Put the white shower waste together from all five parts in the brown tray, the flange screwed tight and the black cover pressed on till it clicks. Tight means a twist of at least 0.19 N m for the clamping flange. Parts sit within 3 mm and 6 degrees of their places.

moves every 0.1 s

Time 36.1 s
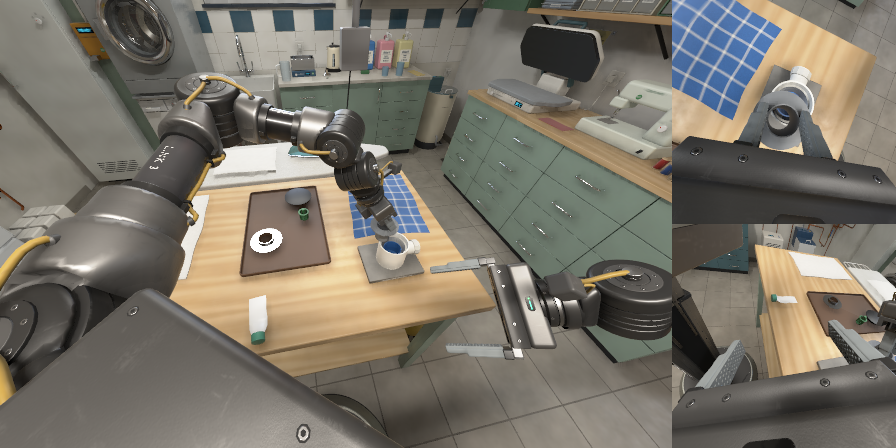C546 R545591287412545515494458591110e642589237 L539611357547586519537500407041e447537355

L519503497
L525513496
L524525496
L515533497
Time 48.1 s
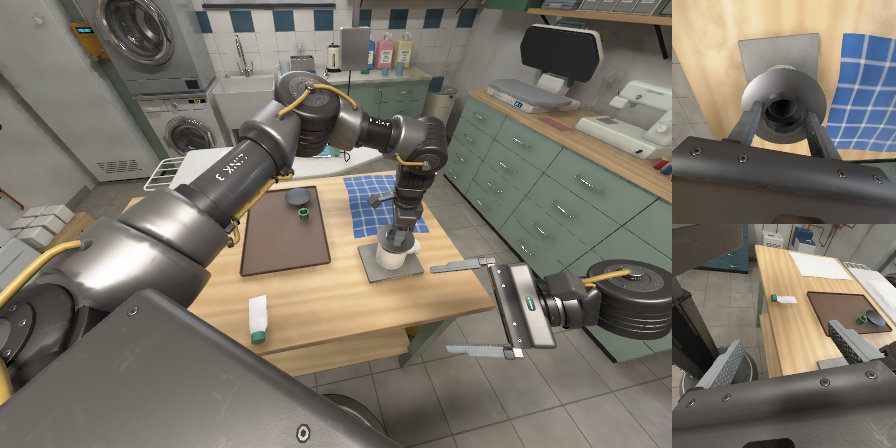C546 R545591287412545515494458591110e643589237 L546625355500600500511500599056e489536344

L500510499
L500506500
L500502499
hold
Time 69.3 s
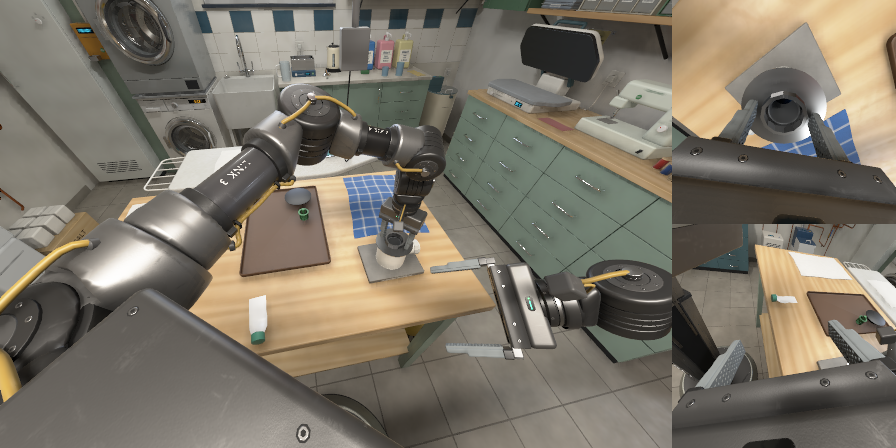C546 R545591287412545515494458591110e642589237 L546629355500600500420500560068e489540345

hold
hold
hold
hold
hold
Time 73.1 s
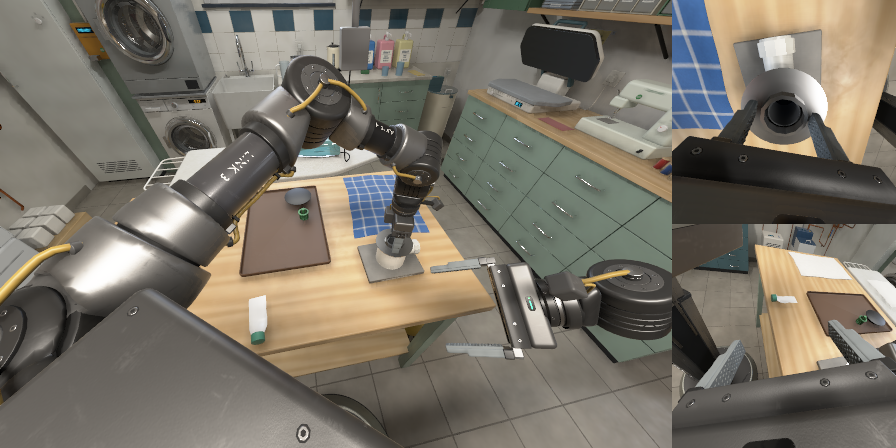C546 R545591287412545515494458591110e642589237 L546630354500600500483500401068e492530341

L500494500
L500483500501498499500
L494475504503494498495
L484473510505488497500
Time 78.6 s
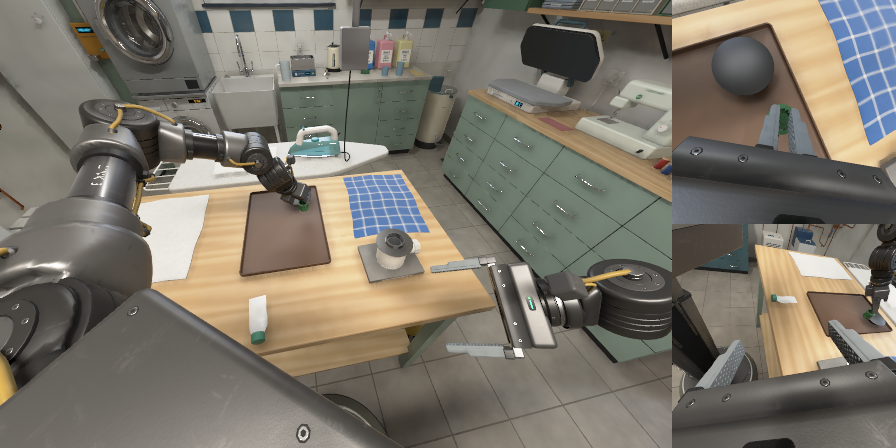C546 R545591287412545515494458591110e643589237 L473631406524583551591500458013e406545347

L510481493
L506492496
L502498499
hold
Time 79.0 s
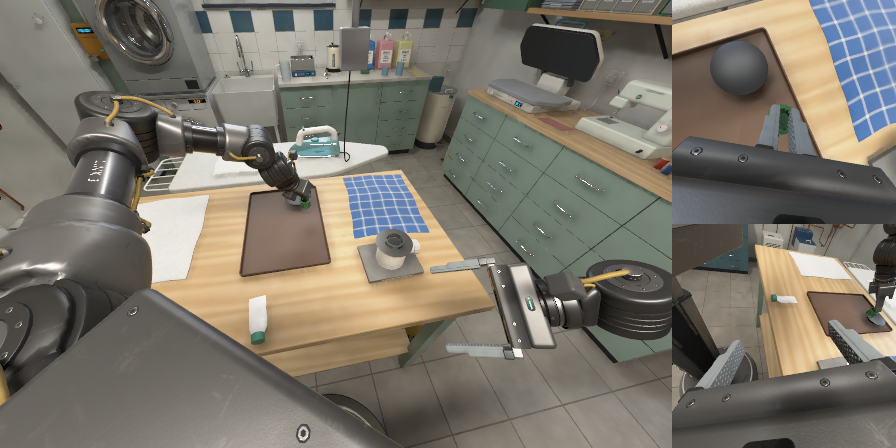C546 R545591287412545515494458591110e642589237 L476627405523583551591500458013e407542347

hold
L509495494500503500500
L520489487500506500500
L532482479500510500500
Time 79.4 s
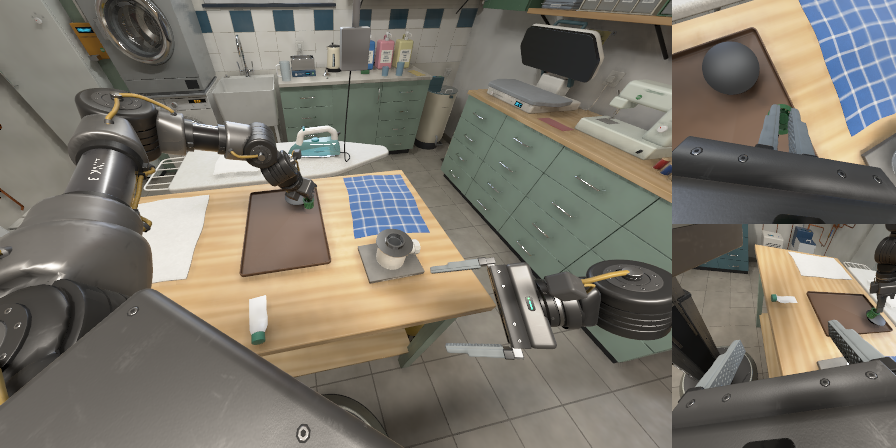C546 R545591287412546515494458591110e643589237 L479625402525583550589500455013e409541348

L540477474500512500500
L543477471500514500500e520484505
L545478471500514500500e522482505
L545481470500514500500e524484505
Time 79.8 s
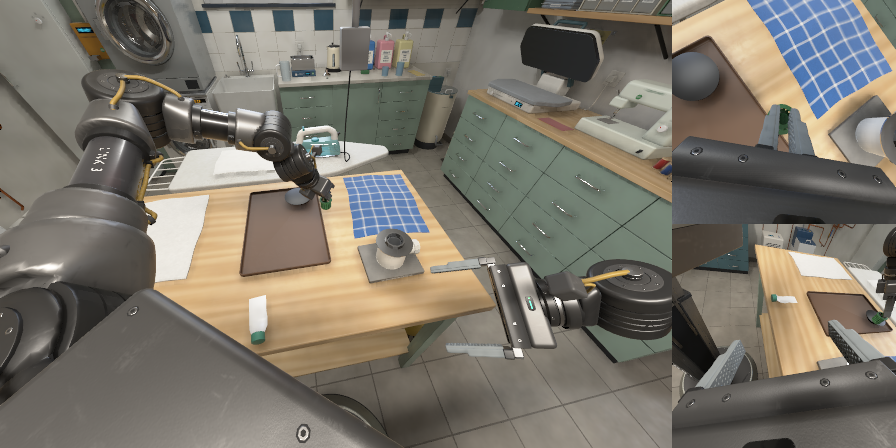C546 R545591287412545515494458591110e642589237 L497615390535583544579500438013e415535349

L546484469500514500500e525486505
L546488468499514500500
L547491468499514500500
L547495468500514500500
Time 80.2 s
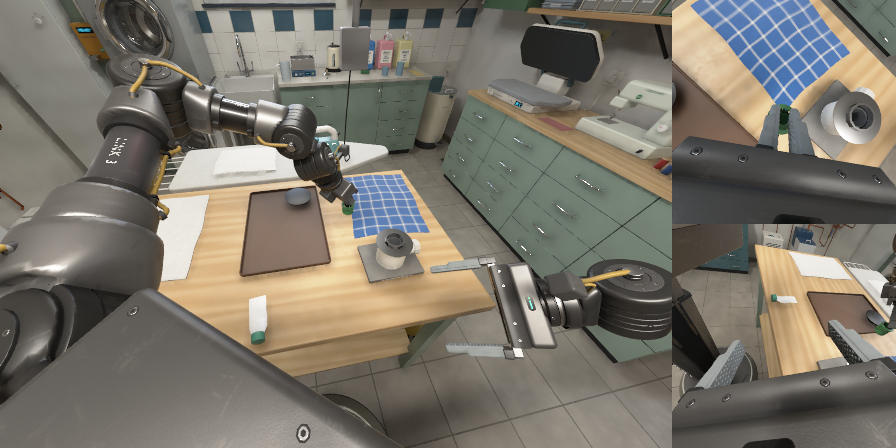C546 R545591287412545515494458591110e642589237 L513611380541583538567500426013e427531352

L548499468500515500500
L548500468500515500500e537497504
L547501468500514500500e538498503
L547501467500514499500e539499501
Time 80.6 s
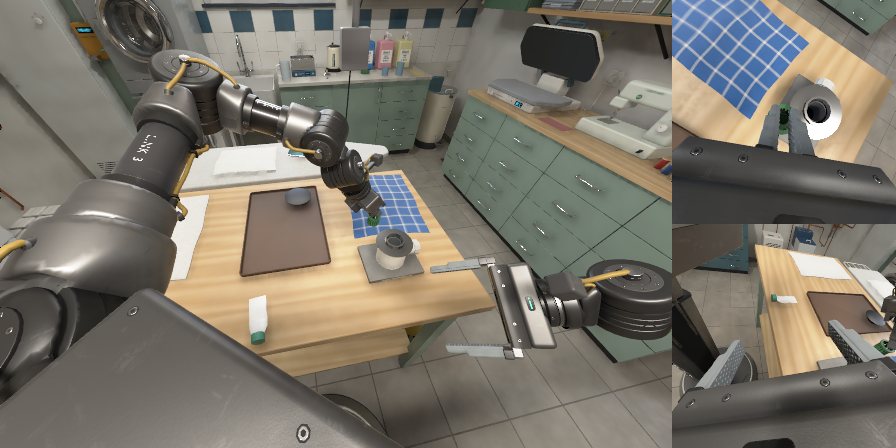C546 R545591287412546515494458591110e642589237 L532611367548583529551500414013e442530353

L545502468500513499500e538501500
L538501474500511500500
L527500481500508500500
L514500490
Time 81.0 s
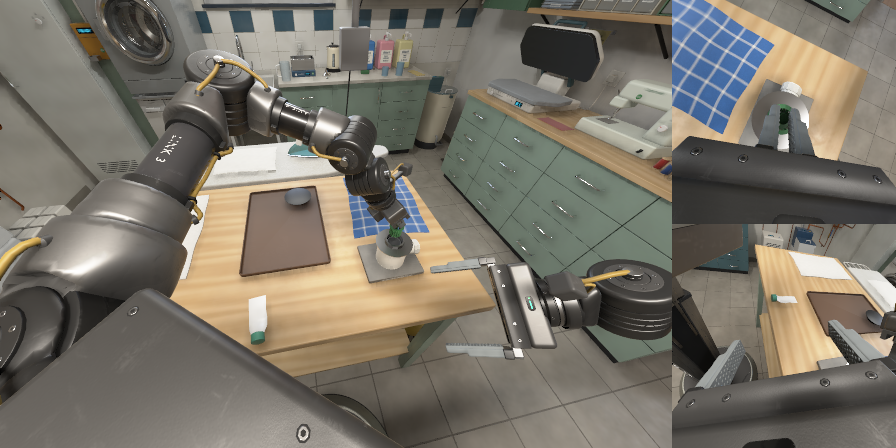C546 R545591287412545515494458591110e642589237 L548611356552583521537500407013e455530353

L504500496500502499500
hold
L499500500
hold
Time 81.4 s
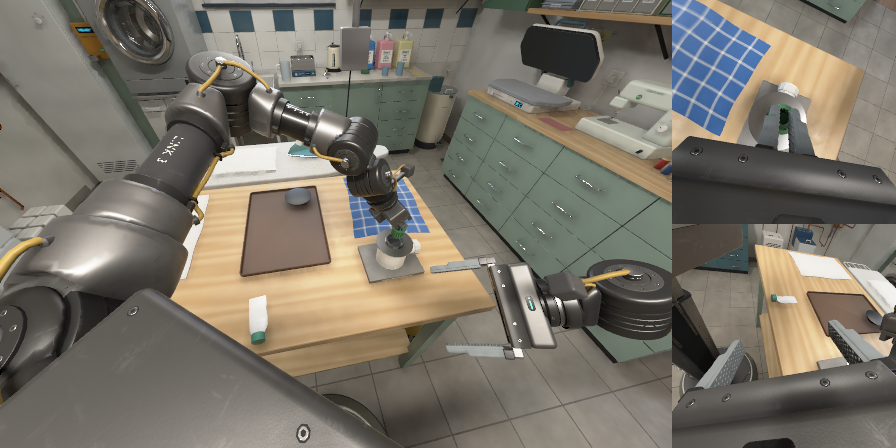C546 R545591287412546515494458591110e643589237 L548611355553583521536500407013e456530353

hold
L500507500
L499515500
L499520501
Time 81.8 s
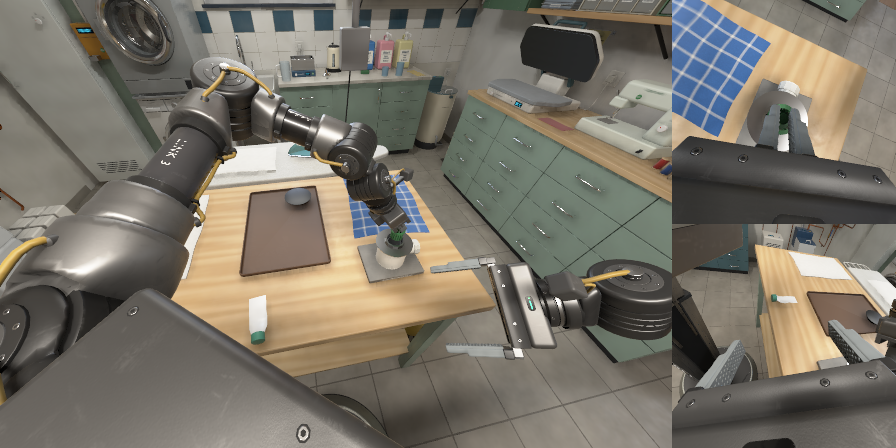C546 R545591287412545515494458591110e642589237 L548615355552583521536500407013e456532353

L500521501
L500521500
L500521499
L500519500
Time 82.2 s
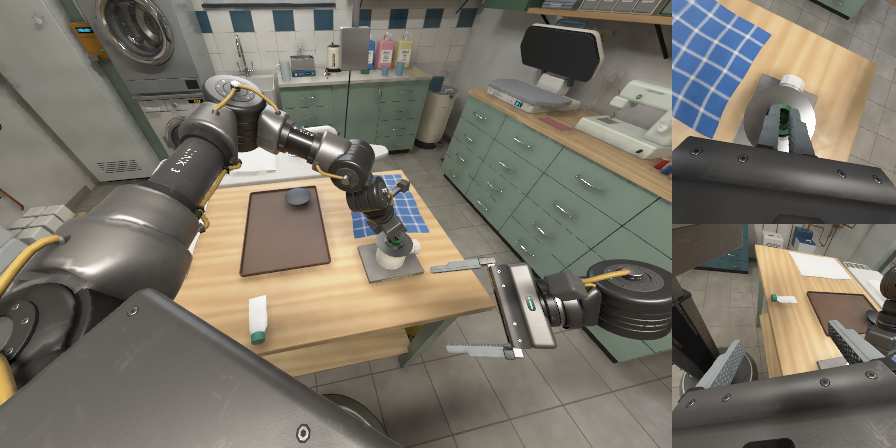C546 R545591287412545515494458591110e642589237 L548623355552583521536500407013e457539354

L500517500
L500512500
L499507499
hold
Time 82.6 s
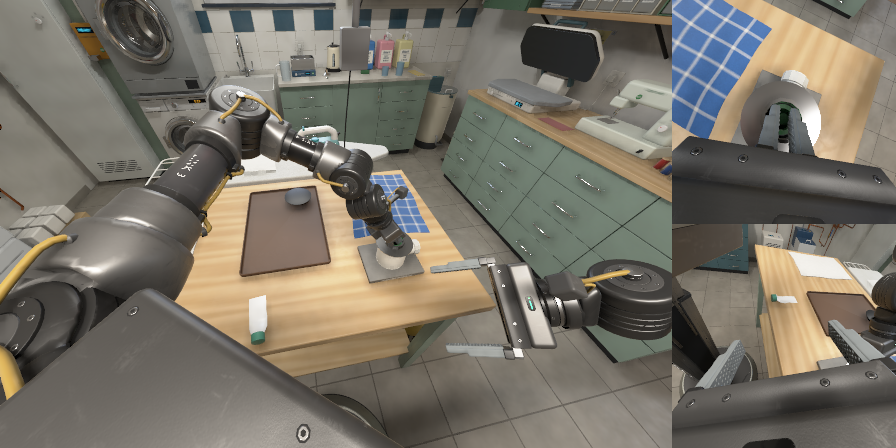C546 R545591287412545515494458591110e642589237 L548627355553582521536500407013e457543355

hold
L500501500
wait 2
L500501500500500500514
L500501500500500500505
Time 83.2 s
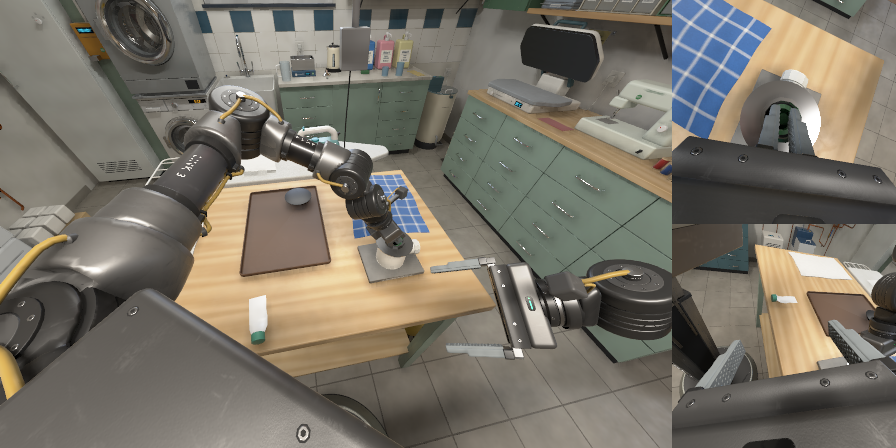C546 R545591287412545515494458591110e642589237 L548627355553583521536500407016e457543355

hold
hold
hold
hold
L500493500500499500500e501492499
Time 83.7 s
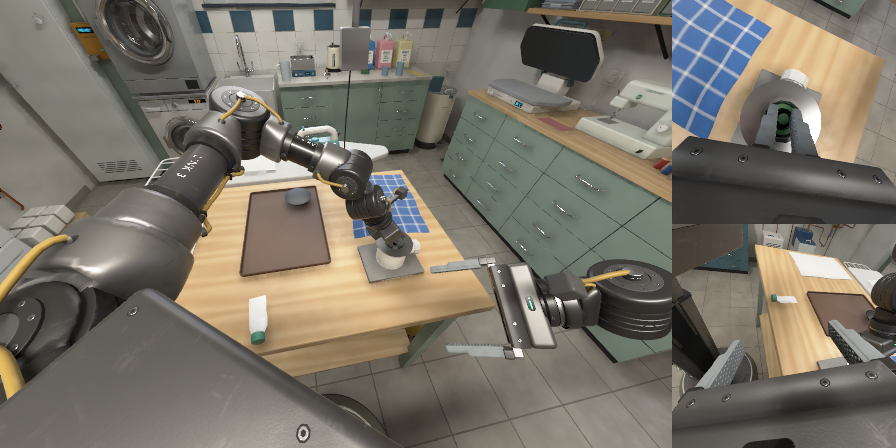C546 R545591287412545515494458591110e642589237 L548628355553583521536500407018e457543355

L499480501500498500500e500482498
L491472507500495500513e494476497
L477474518500491501500
L463484528500487501524
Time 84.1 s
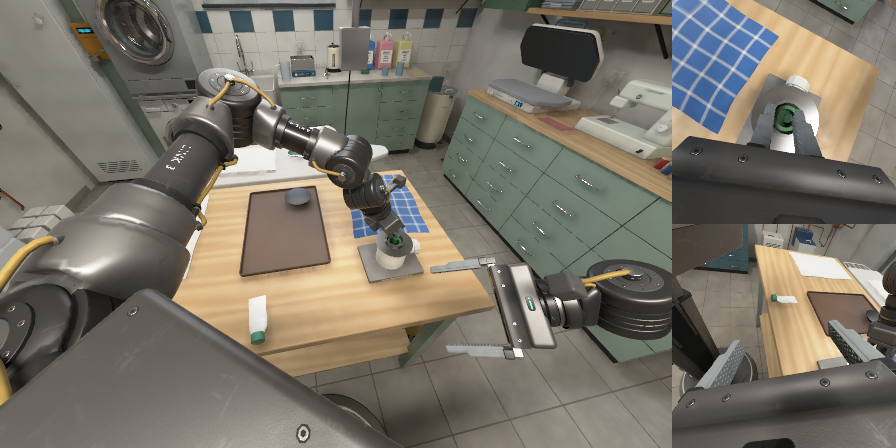C546 R545591287412545515494458591110e642589237 L544619359551583524542500409031e454535354

L454495535500485500500
L451505538500485500510
L451508538499486500500
L451508538500486500511e464505498
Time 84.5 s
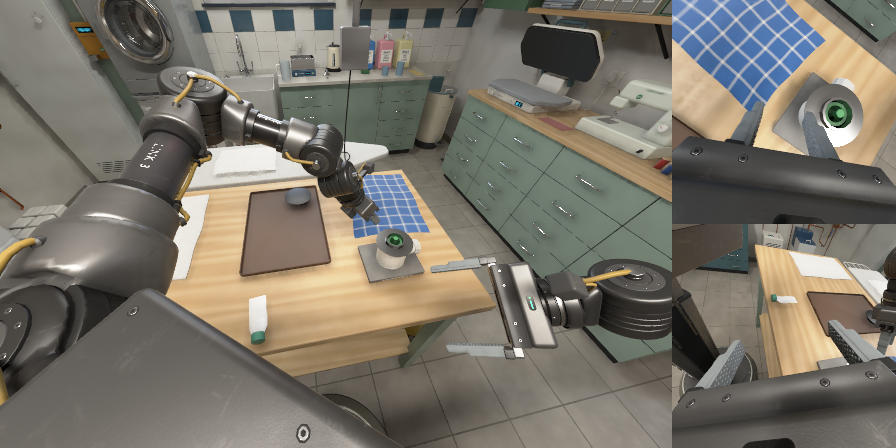C546 R545591287412545515494458591110e643589237 L529618371546583532558500418052e439536354

L452507537500485500500
L452506536500485500511
L450507537500485500500
L450508537500485500510
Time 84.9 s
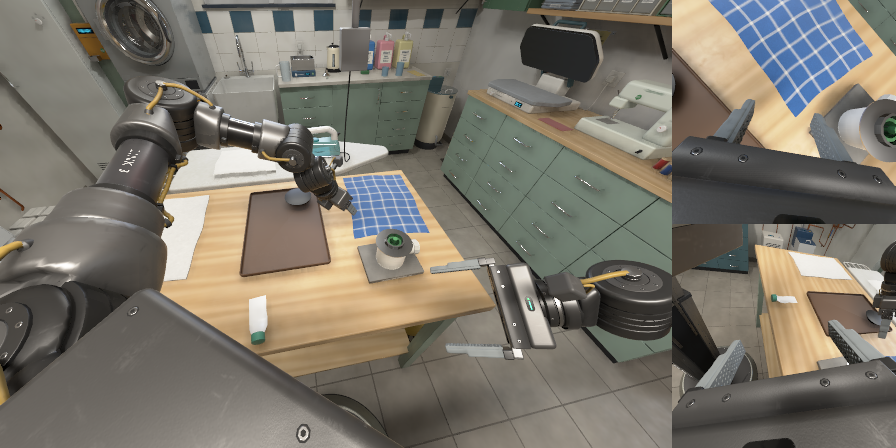C546 R545591287412545515494458591110e642589237 L507622387538583541574500433074e424539353

L450508538500485501500e473506493
L451507536500485501511e479504494
L452507536501486500500e480504494
L452507536501486500515
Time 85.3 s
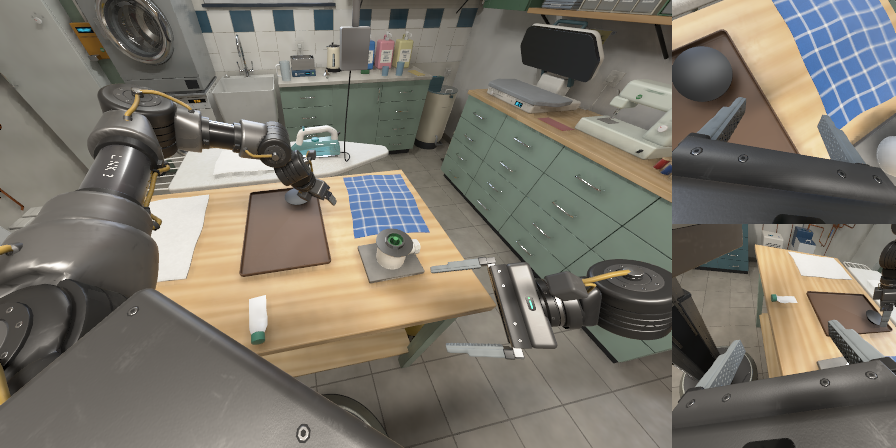C546 R545591287412545515494458591110e642589237 L488625402529583548586500449095e415541350

L450509536500485500500
L451511535500485500500
L453516534500485500500
L460517530501488501500
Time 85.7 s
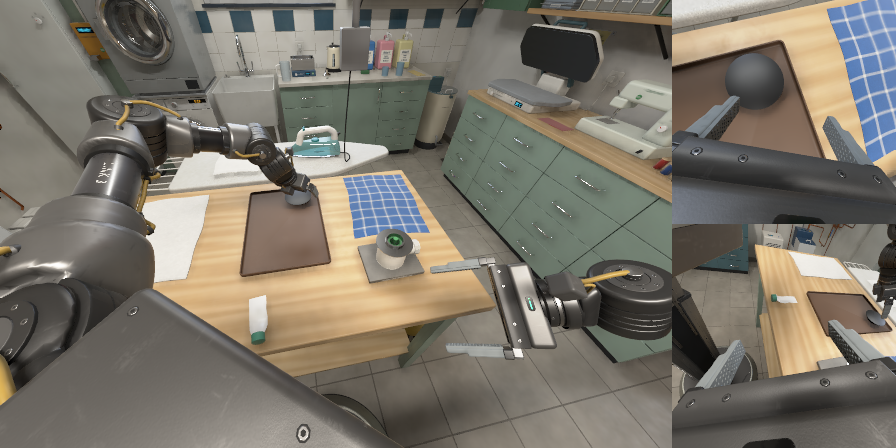C546 R545591287412546515494458591110e643589237 L469630416519583552594499467110e409545348

L470516522500490501500
L482511513500494500500
L492505506501497500500
L497501501501499500500
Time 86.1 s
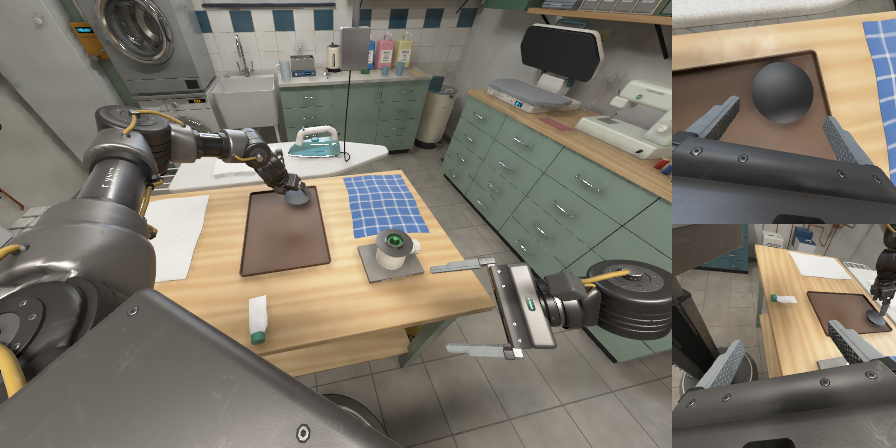C546 R545591287412546515494458591110e642589236 L460634423513583554597500476110e409548348

hold
hold
L501509501
L501519502e508507504
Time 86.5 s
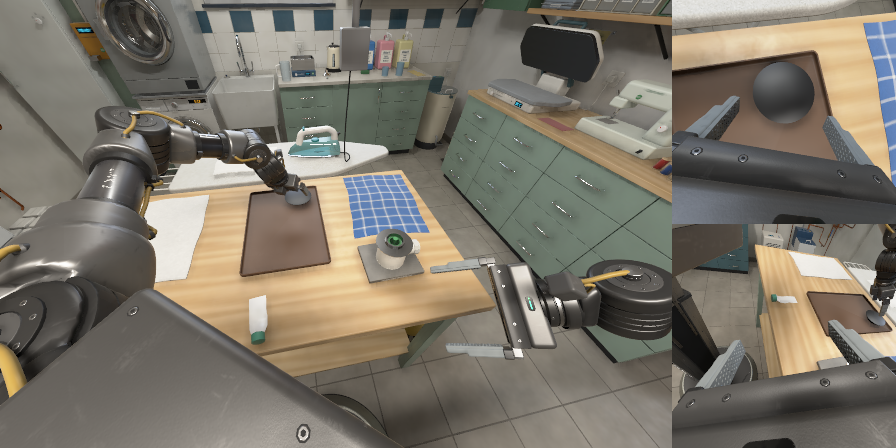C546 R545591287412545515494458591110e642589237 L460635423513583554597500477110e409549349

L501529504
L501532506
L502532507
L502526509
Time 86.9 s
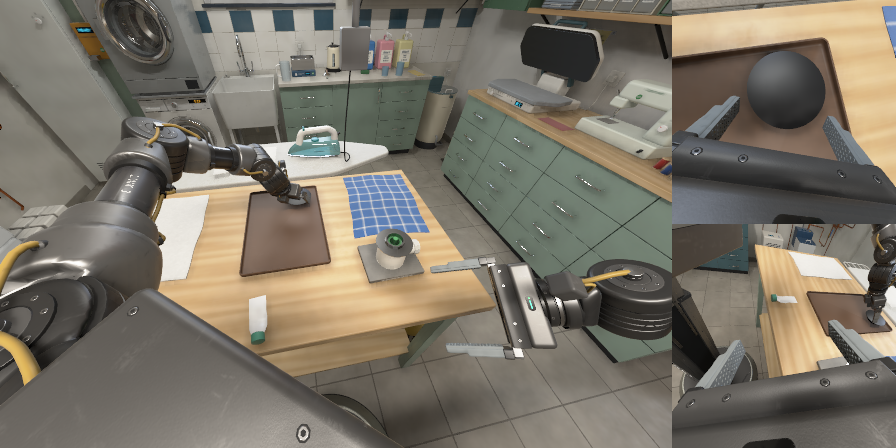C546 R545591287412546515494458591110e642589237 L461647425513583554597500477110e414555350

L502515508
L502507505
hold
L501500501
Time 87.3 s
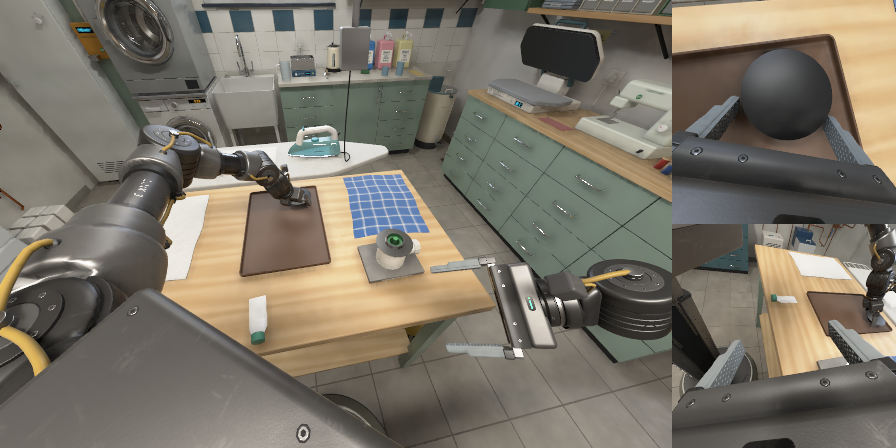C546 R545591287412546515494458591110e642589237 L461651427513583554597500476110e417558351

hold
L500500500500500500494
hold
hold
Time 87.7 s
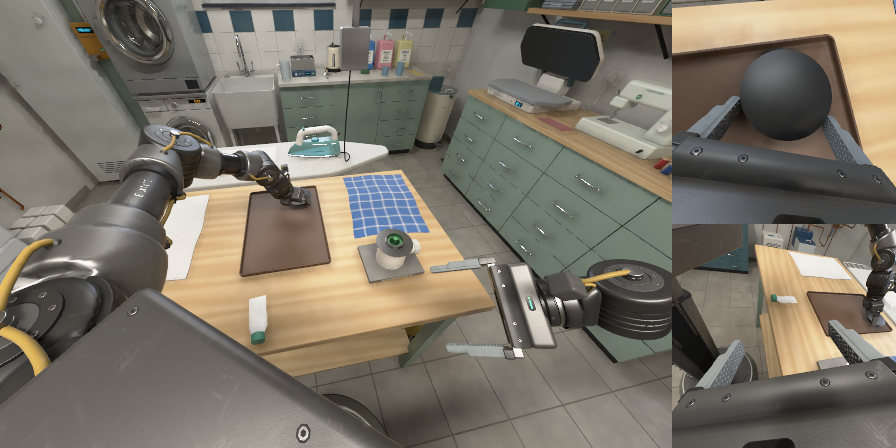C546 R545591287412545515494458591110e642589237 L462652427513583554597500476108e417558351

L500500500500500500494
hold
L500500500500500500494
L500499500
hold
L500495500
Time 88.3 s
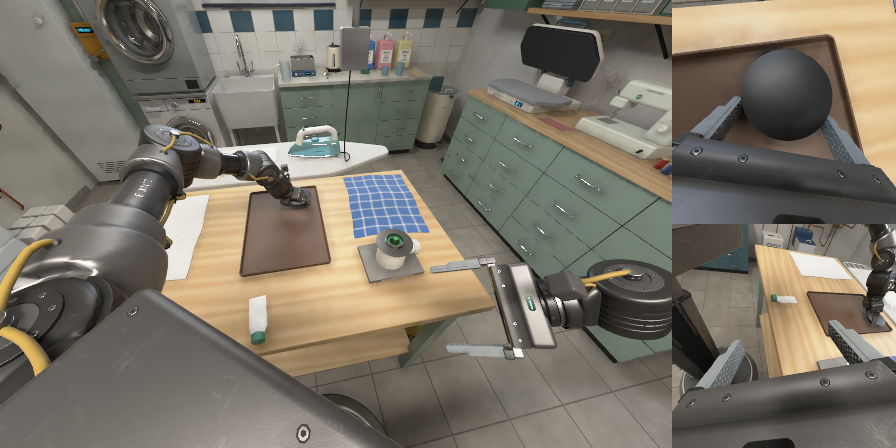C546 R545591287412545515494458591110e642589237 L461651427513583554597500476104e417558351

L500488500
L500477499
L501465498
L504461496500500500494
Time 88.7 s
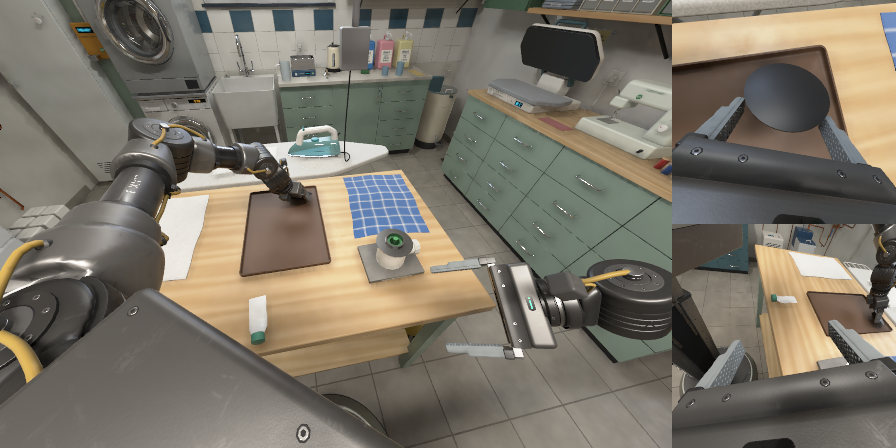C546 R545591287412545515494458591110e643589237 L462644427513583554597500476098e415554351

L508468493500500500494
L509481492500500501494
L506492495
hold
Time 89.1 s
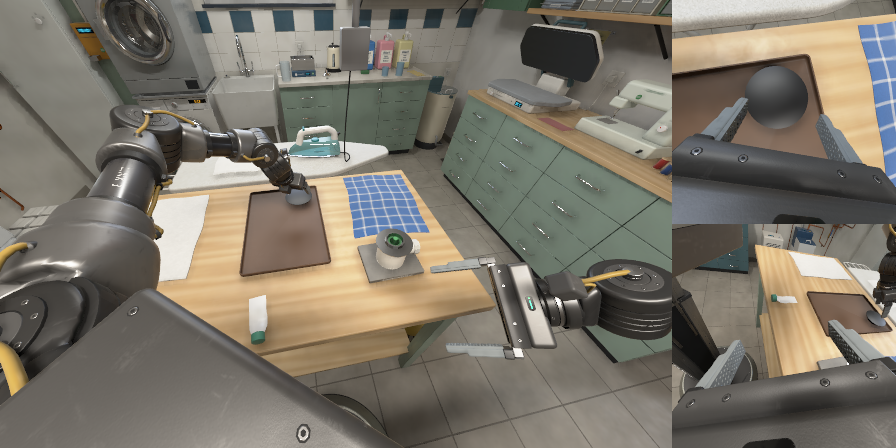C546 R545591287412545515494458591110e642589237 L464635425513583555597500476090e413549351

hold
hold
hold
L500499500
hold
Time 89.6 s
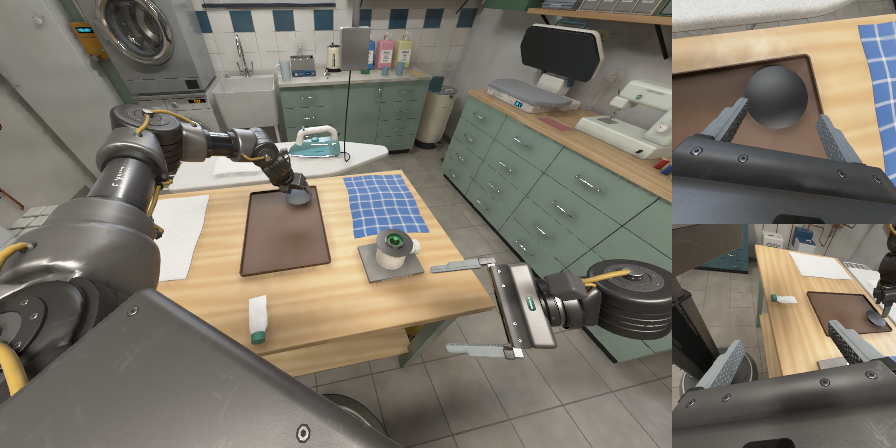C546 R545591287412545515494458591110e642589237 L464634425513583555597501477090e414548350

hold
hold
L497509499499500500520
L494519498498500500500e502507501
L492530499497500500500e505512503
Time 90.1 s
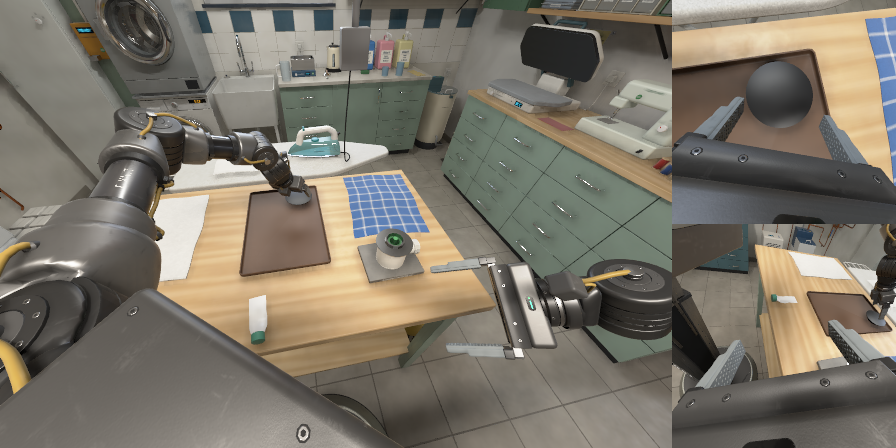C546 R545591287412545515494458591110e642589237 L463639424513584553597500477107e414550351

L494534501
L496532505499500500500
L499526508
L502516508
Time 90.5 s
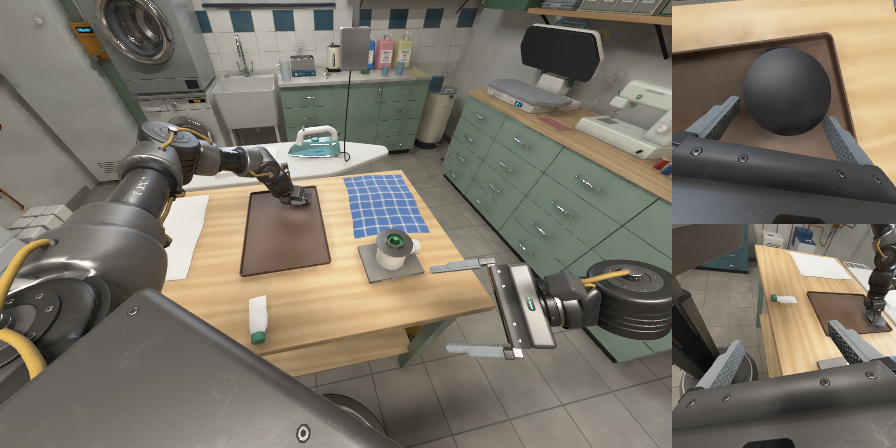C546 R545591287412546515494458591110e643589237 L462651427513585552597500477110e418557352

L502507506
L501501503500500500500
hold
hold
hold
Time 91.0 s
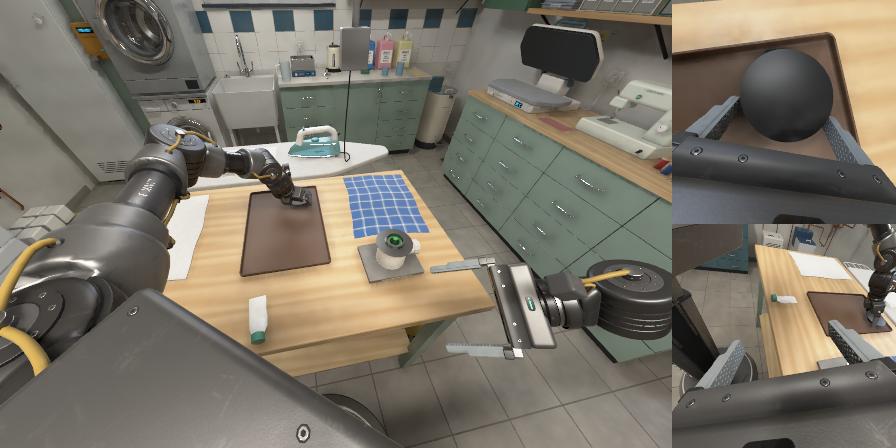C546 R545591287412545515494458591110e643589237 L462652428513585551597500476110e420558352

L500500500500500500494
hold
hold
L500499500500500500494
hold
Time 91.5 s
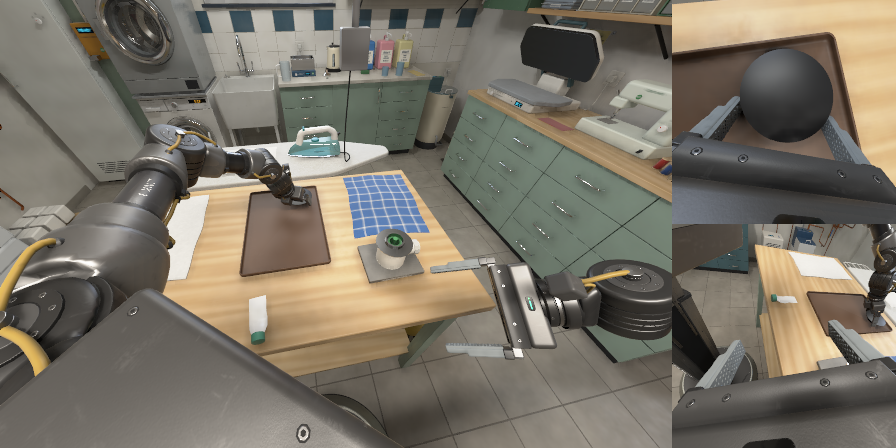C546 R545591287412545515494458591110e642589237 L462652428513585551597500476105e420558352

hold
L500500500500500500494
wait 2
L500499499
L500498499
L500492500
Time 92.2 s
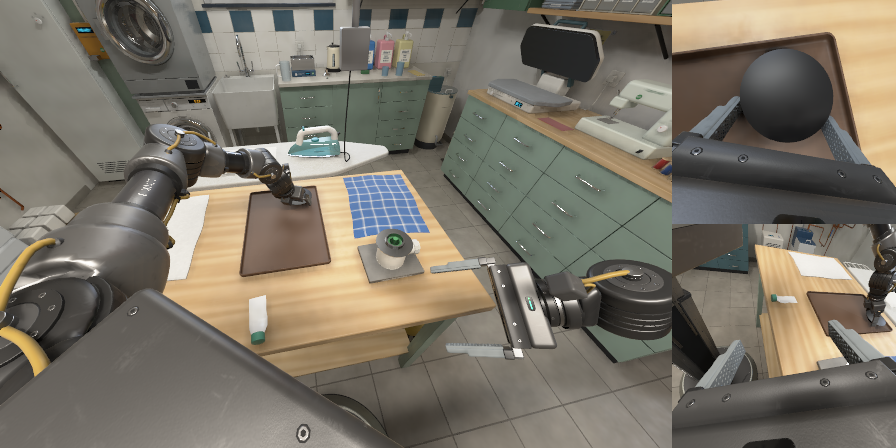C546 R545591287412545515494458591110e642589237 L462652427513585551597500476105e419558352

L500485500
L501473500
L502464498
L506464494
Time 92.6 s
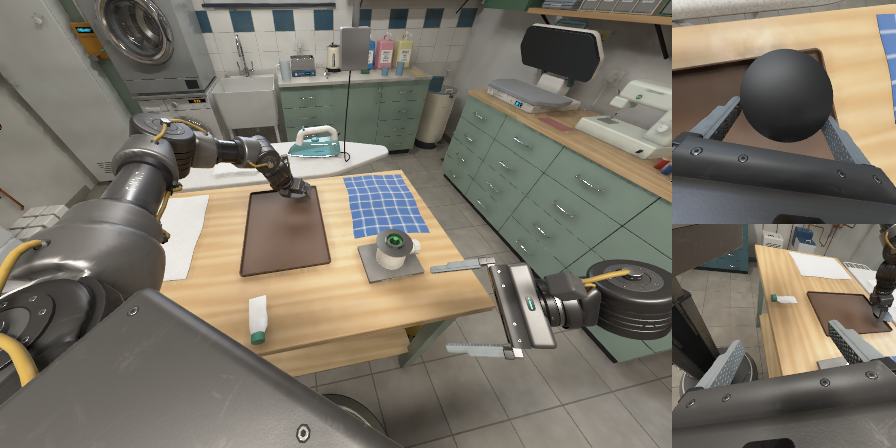C546 R545591287412545515494458591110e642589237 L462641427513585552597500477105e417553352

L509471490
L508483492
hold
hold
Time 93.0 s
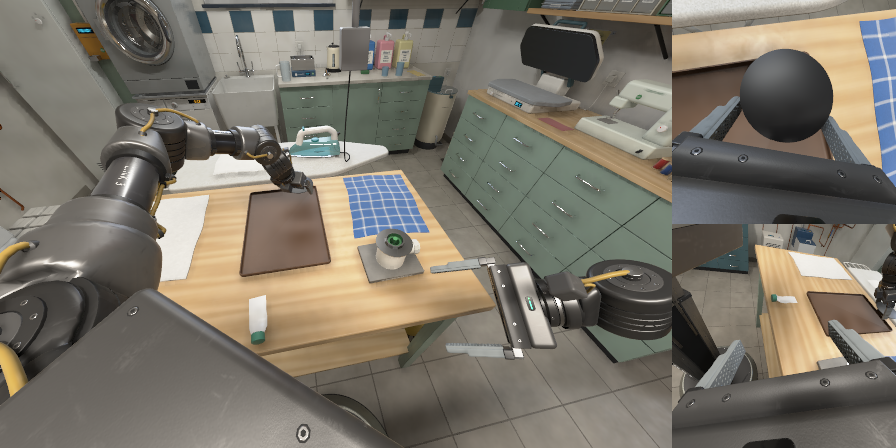C546 R545591287412545515494458591110e642589237 L465635425513585551597500476105e415548351

hold
hold
L508494493500504500500
L517488485500509500500
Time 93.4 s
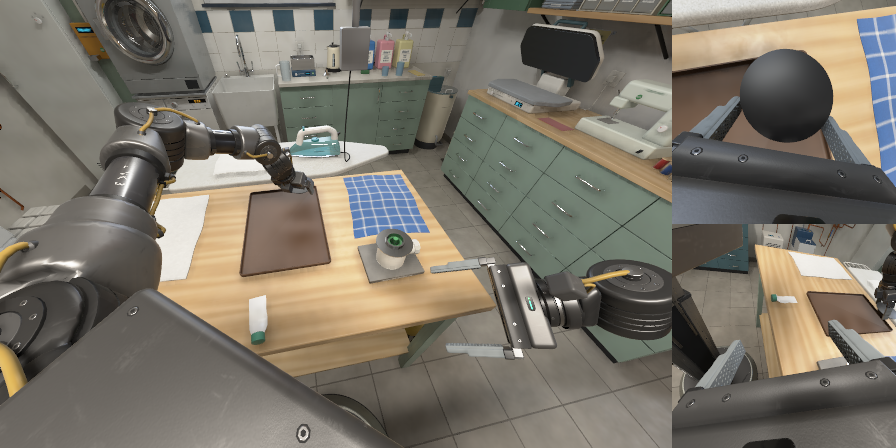C546 R545591287412546515494458591110e643589236 L467634423514585551596500473105e416548351

L527480476500514500500e495484497
L532477471500517500500e496482497
L536476468500519500500e497483497
L537478466500519500500e499486498
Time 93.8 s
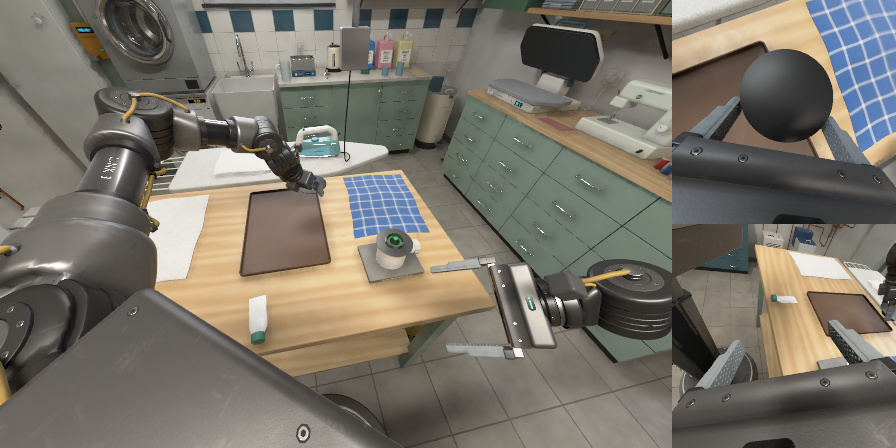C546 R545591287412545515494458591110e642589237 L479625412525585547588500452105e414541350

L538480465500519500500e502487499
L539483464500520500500e504490500
L540487463500520500500e507491501
L540490463499519499500e510492502
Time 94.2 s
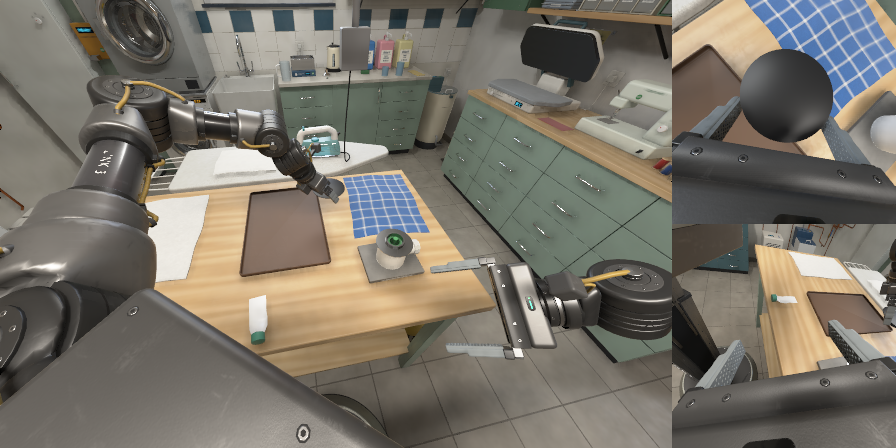C546 R545591287412545515494458591110e643589237 L495619398536585539572501431105e415537350

L540495463499519500500
L540498463500519500500
L540500462500520500500
L540501462500520499500
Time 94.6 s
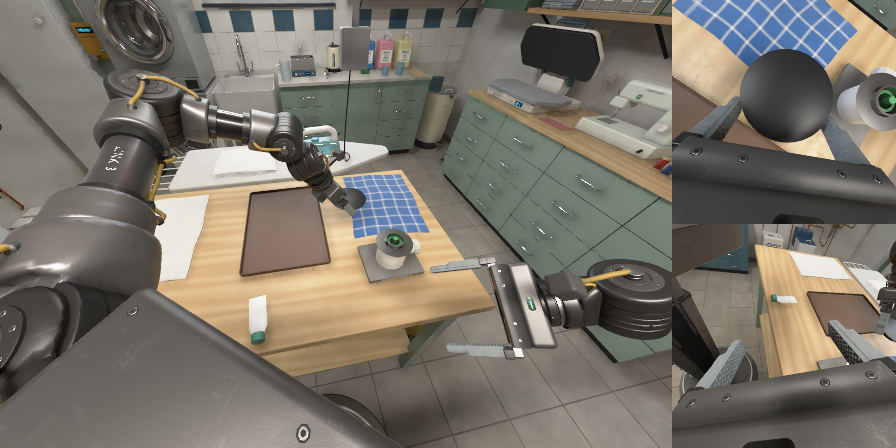C546 R545591287412545515494458591110e642589237 L508618385544585529554501416105e422536351

L539501461500520499500e523498505
L537501463500518500500
L531500470500515500500
L523500478499511500500
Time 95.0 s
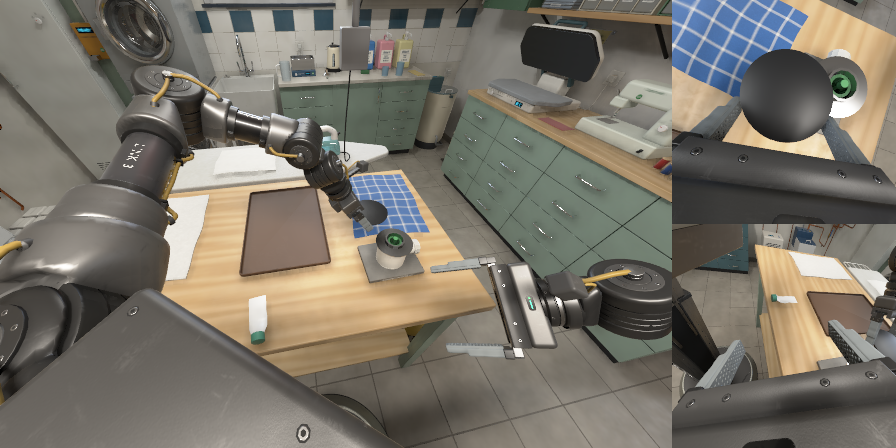C546 R545591287412545515494458591110e642589237 L524619370550585516530500405105e431535353

L512500488
L503500496500502499500
hold
hold
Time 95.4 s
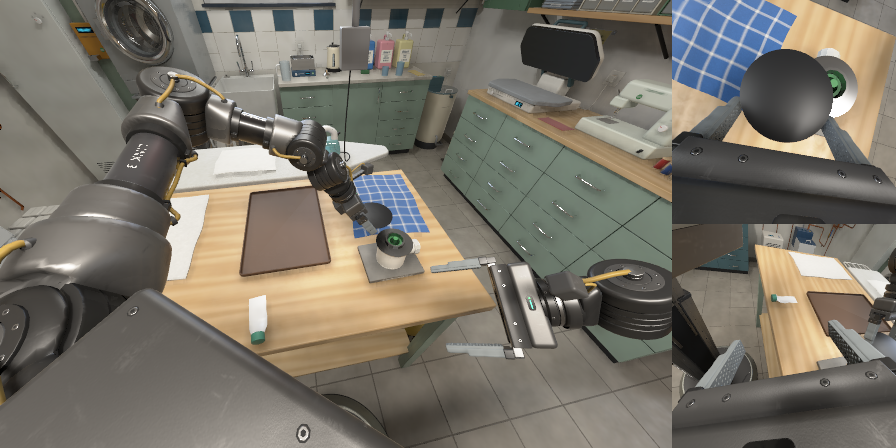C546 R545591287412546515494458591110e643589237 L526619368551585514527500404105e433535354

hold
L510500491
L519501482
L530501472
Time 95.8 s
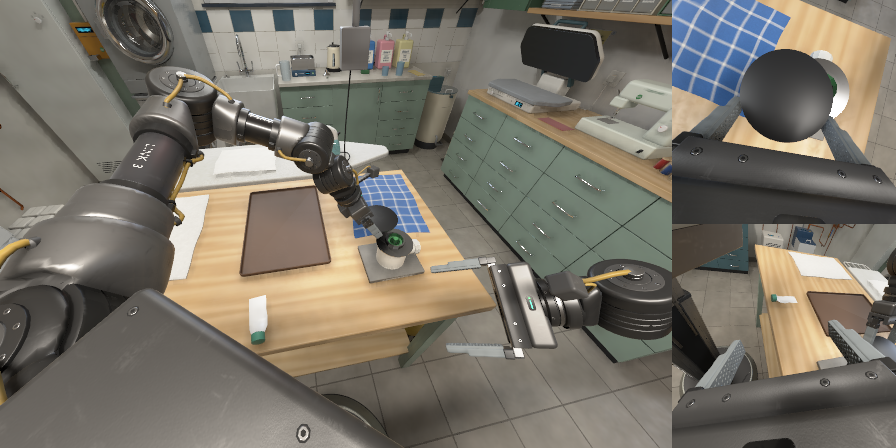C546 R545591287412546515494458591110e643589237 L530619363551585515527500404105e436535354

L534503468
L530510471e538501501
L521517480e528506501
L510518490e514512502
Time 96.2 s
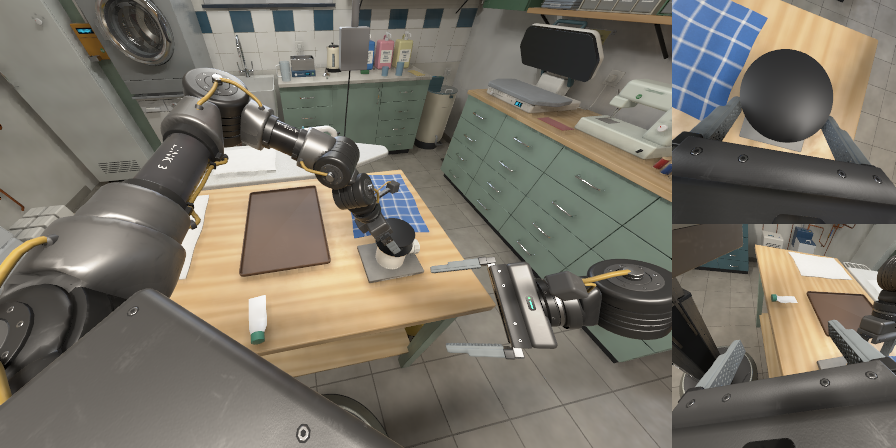C546 R545591287412545515494458591110e642589237 L540624354551585515527500404105e449536355

L502515497e505514502
L499510500e501508501
L499507500
L500503500
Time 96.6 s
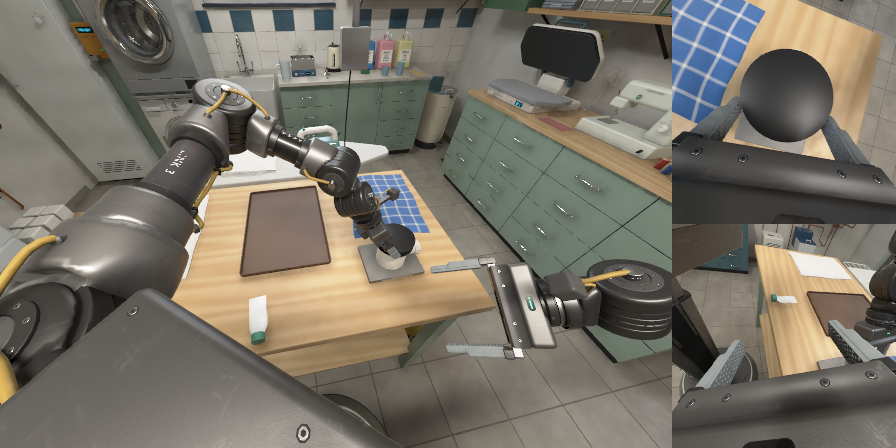C546 R545591287412546515494458591110e643589237 L541628353551585514527500404104e451540355

L500501500500500501500
hold
hold
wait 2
L500500500500500500514
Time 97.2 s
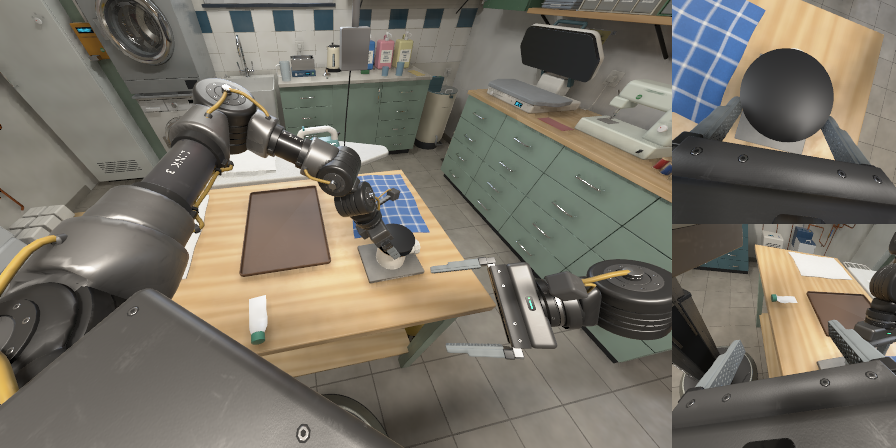C546 R545591287412545515494458591110e642589237 L541628353551585514527500404104e451540355

hold
hold
L500500500
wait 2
L497494499
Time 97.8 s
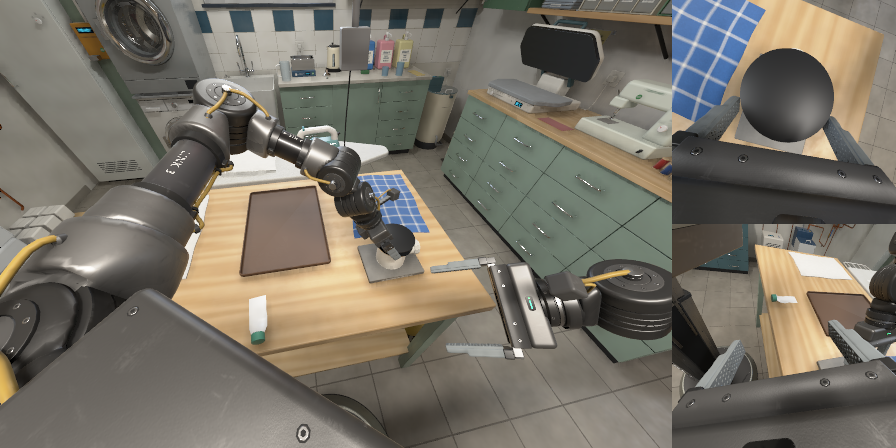C546 R545591287412545515494458591110e642589237 L541628353551585514527500404110e451540355

L495488499
L499481500
L506479501500500500460
L514482503500500500460
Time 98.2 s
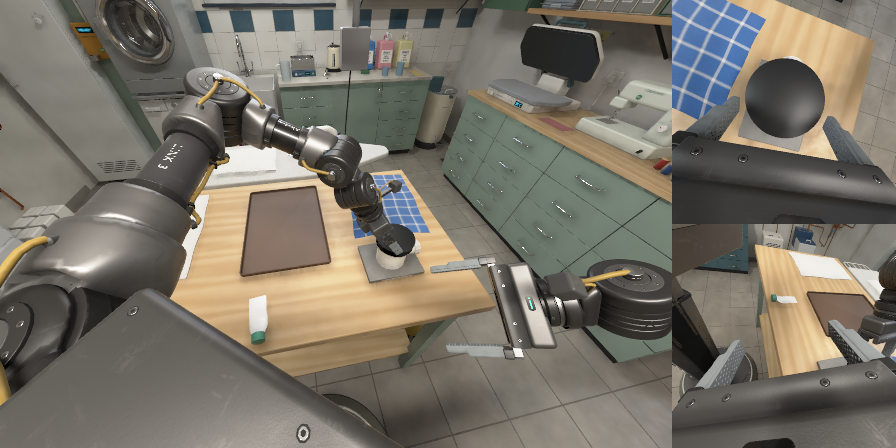C546 R545591287412546515494458591110e643589237 L542621353551585514527500404110e451536355

L519489505500500500460
L518497505500500500460
L513502504500500500460
L507506502500500500460
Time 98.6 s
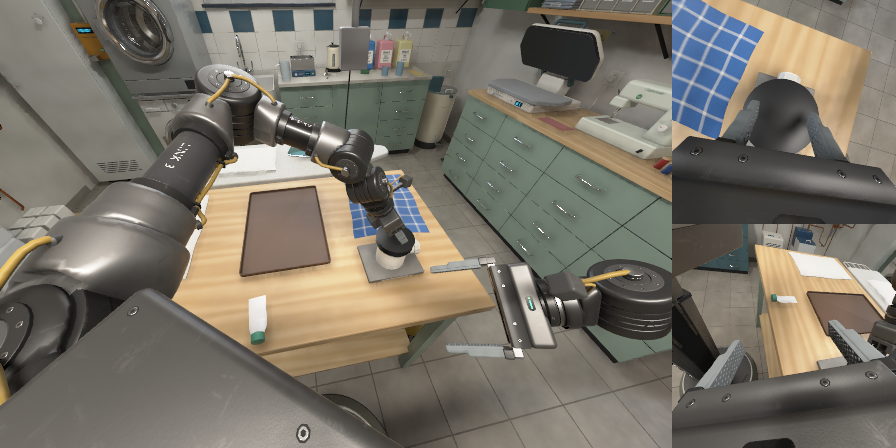C546 R545591287412545515494458591110e642589237 L547620355551585514527500404056e455535354

L503506501500500500467
L501507500
L501508500
L501509500
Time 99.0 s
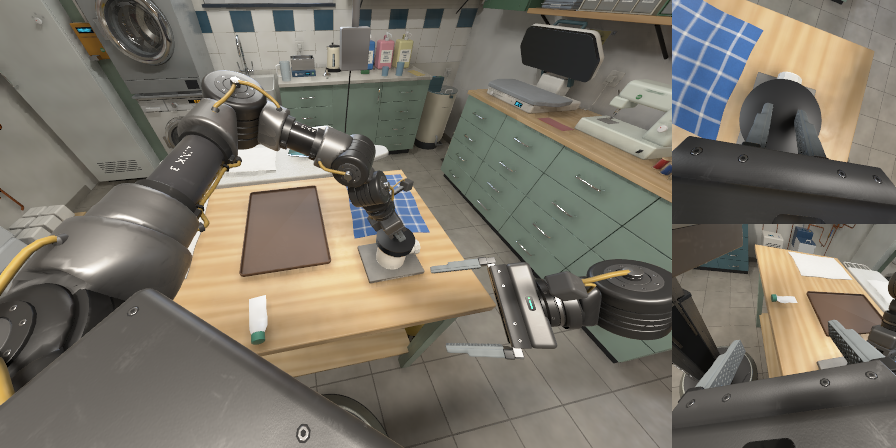C546 R545591287412545515494458591110e643589237 L548622355551585514527500404030e457537354

L501508500
L501508501
L502508501
hold
hold
